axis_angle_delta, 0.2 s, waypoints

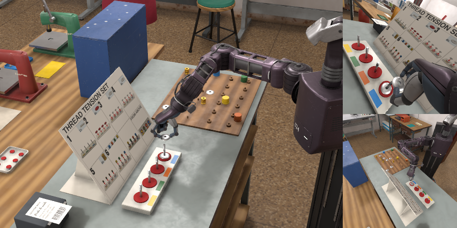R 538 -189 100, 4 21 -98, 98 -19 0, 19, tips 14 17 91, 14 59 92, 5 38 53, -8 36 47, -19 35 43. Base. Camera 834 1130 1127, -19 -80 -57, -97 25 -2

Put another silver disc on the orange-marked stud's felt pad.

position: 2.9 4.3 0.0; rotation: 0.02 0.03 -1.00 2.0; gripper: 0.4; thumb: 0.0 0.9 -0.3; index: 0.2 -1.0 -0.4; middle: 0.0 -0.1 0.1; ring: 0.0 -0.1 0.1; little: 0.0 0.0 0.1
base: 0.0 0.0 0.0
